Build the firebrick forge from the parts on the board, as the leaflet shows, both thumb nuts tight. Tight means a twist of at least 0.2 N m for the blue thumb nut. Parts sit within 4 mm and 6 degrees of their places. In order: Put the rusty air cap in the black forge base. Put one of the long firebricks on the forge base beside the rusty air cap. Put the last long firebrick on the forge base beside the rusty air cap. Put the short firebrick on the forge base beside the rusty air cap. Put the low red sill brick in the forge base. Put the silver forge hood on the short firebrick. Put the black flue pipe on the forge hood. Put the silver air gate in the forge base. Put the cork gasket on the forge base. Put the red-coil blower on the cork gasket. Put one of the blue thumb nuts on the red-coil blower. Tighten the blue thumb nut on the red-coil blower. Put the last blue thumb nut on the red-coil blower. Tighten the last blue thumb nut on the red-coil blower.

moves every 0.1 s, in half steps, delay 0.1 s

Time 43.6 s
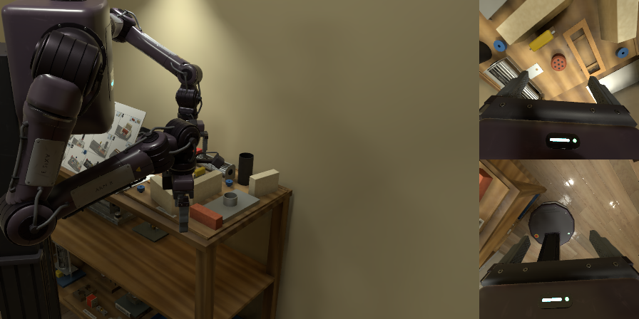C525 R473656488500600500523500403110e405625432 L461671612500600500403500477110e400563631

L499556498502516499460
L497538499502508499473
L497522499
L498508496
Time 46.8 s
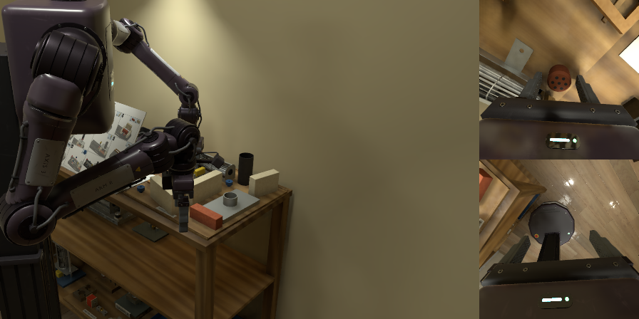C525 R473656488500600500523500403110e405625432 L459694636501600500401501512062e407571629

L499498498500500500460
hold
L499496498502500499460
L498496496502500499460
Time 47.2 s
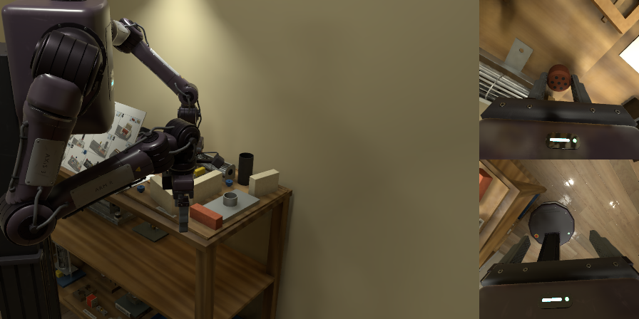C525 R473656488500600500523500403110e405625432 L460694636501600500401501512041e406571629

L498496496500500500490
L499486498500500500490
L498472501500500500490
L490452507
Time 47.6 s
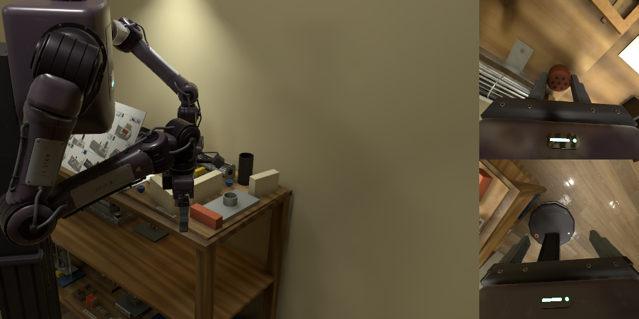C525 R473656488500600500523500403110e405625432 L460692636501600501401501512041e406571629

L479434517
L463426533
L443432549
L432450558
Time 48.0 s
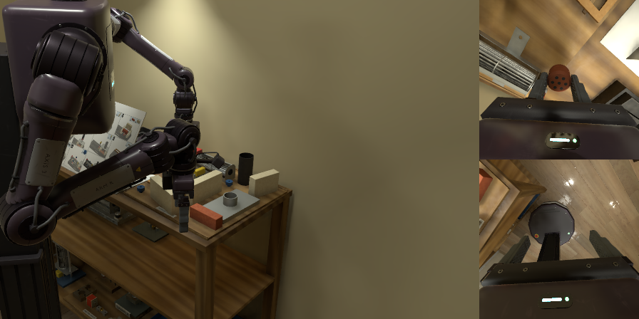C525 R473656488500600500523500403110e405625432 L453679642501600501401501512041e397564631

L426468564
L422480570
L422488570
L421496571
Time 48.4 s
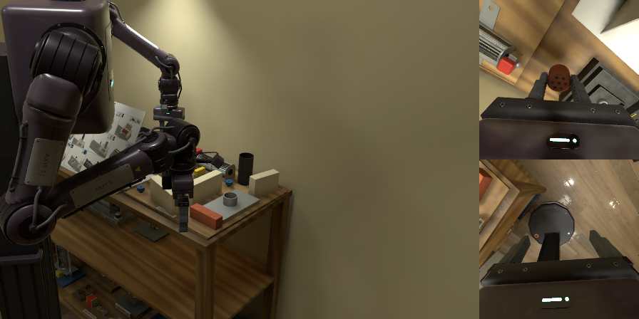C525 R472656488500600500523500403110e405625432 L437673657501600500401501512041e386556630

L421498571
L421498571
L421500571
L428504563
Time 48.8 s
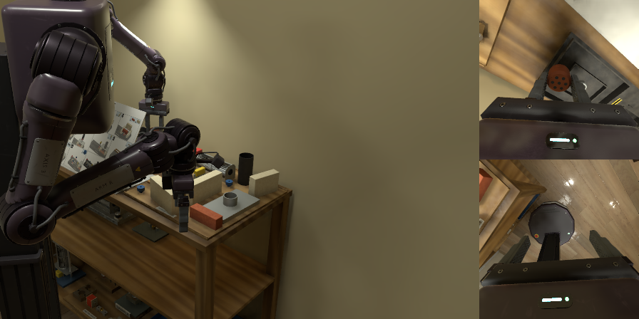C525 R473656488500600500523500403110e405625432 L420673673501600500401501512041e382554629

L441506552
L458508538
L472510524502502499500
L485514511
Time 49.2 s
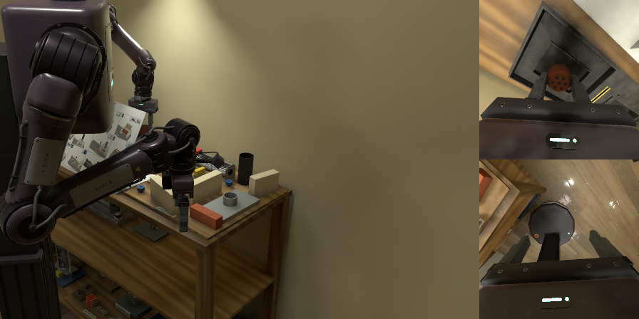C525 R472656488500600500523500403110e405625432 L408676684501600500401501512041e384556629

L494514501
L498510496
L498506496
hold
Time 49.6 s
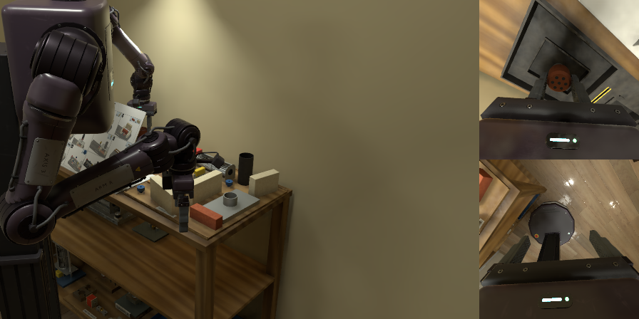C525 R473656488500600500523500403110e404625433 L407679685501600501401501513041e386558630

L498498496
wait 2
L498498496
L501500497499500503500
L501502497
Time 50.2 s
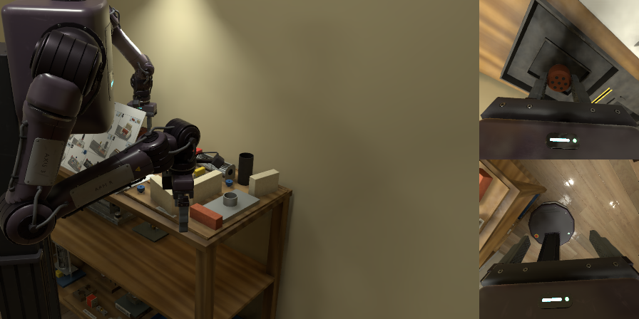C525 R472656488500600500523500403110e405625432 L407680685501600501401501513041e387559630

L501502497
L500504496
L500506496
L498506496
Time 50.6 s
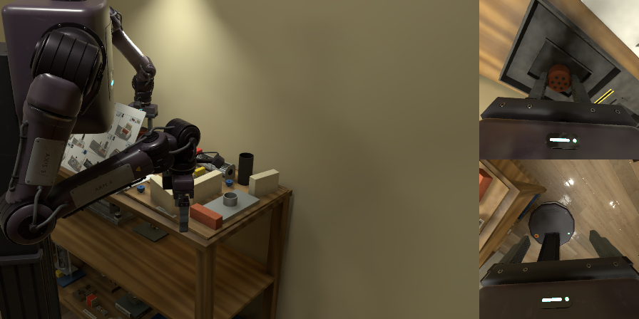C525 R473656488500600500523500403110e405625432 L408682685500600500401500513041e388560630

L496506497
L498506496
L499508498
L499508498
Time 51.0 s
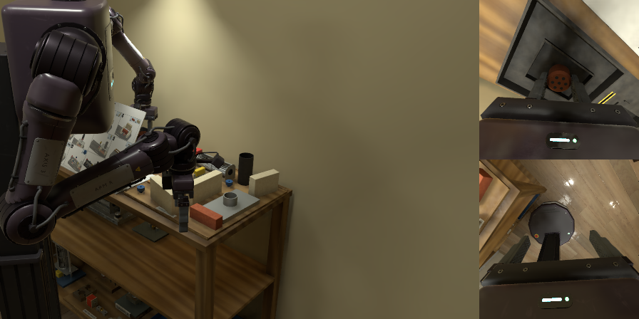C525 R473656488500600500523500403110e405625432 L408684685500600500401500513041e389562630

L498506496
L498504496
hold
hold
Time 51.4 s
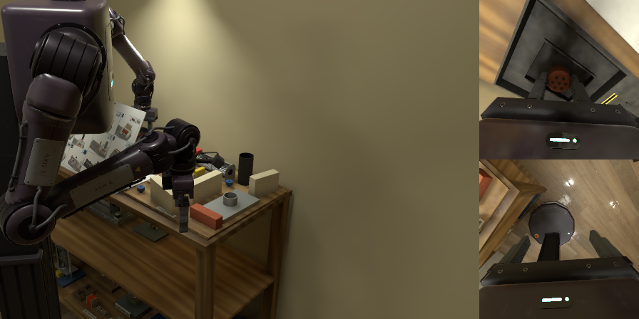C525 R473656488500600500523500403110e405625432 L408685685501600500401501512041e390563630

hold
L498502496500500500514
L498498496
L500490496
L501476493
L510456480500502500500
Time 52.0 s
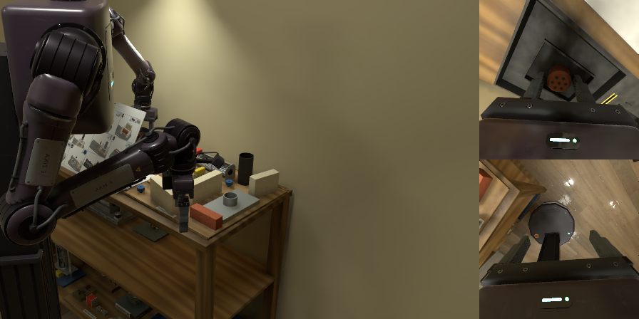C525 R473656488500600500523500403110e405625432 L408685685501600500401501512056e390563630

L521444461501506502486
L536446441500510500500
L548456424500512500500
L557468414498512501500
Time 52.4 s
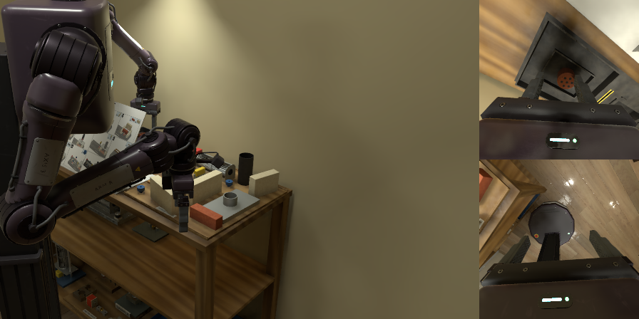C525 R472656488500600500523500403110e404625432 L413674677500600500401500517052e382554629

L559480410498514501500
L557490411500514500500
L557494409500514500500
L558496408499514498500
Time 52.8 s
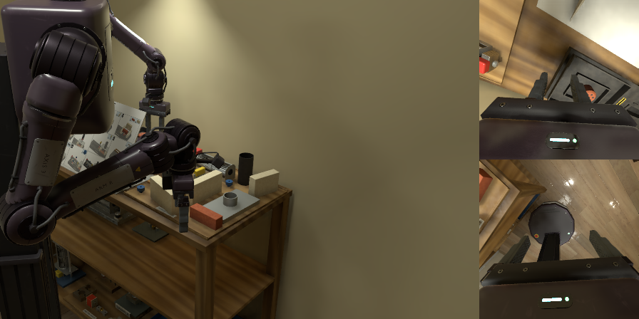C525 R473656488500600500523500403110e405625433 L426670658500600501404500527041e378550628

L560498407497514499500
L561500409498514501500
L559502410500514500500
L557502411500514500500
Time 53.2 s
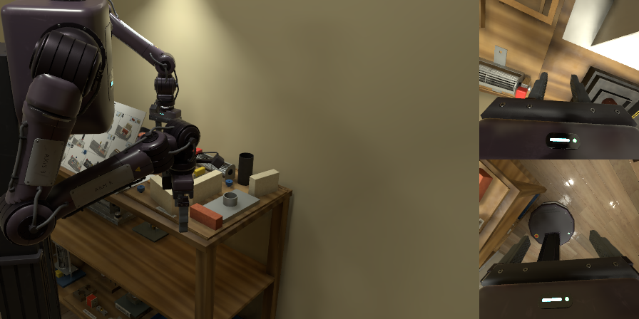C525 R472656488500600500523500403110e405625432 L439669638500600500407500537041e382553629

L557502411500514500500
L557504409500514500500
L557502411500514500500
L557502411500514500500e564538501
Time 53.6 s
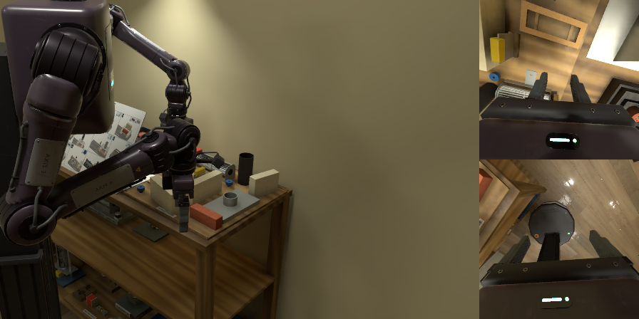C525 R473656488500600500523500403110e405625432 L453670619500600500412500547041e392560630

L557504409500514500500e573534496
L557504411500514500500
L556506412500514500500
L551506421500512500500
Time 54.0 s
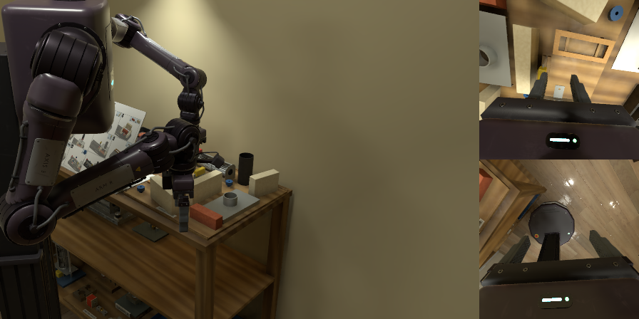C525 R473656488500600500523500403110e405625432 L466672599500600500417500556041e407569630

L542508434500510500500
L525512459
L509516482
L499510494
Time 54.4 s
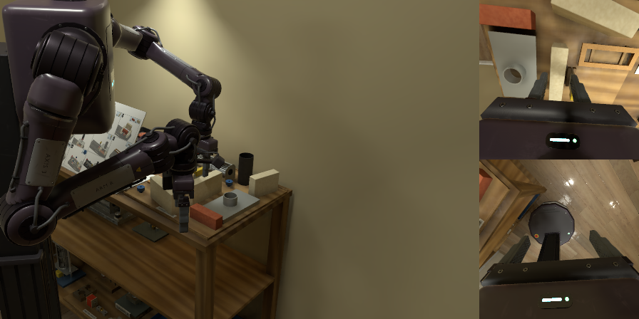C525 R473656488500600500523500403110e405625432 L475674586500600500422500562041e420576625

hold
L497498499
hold
L499500498
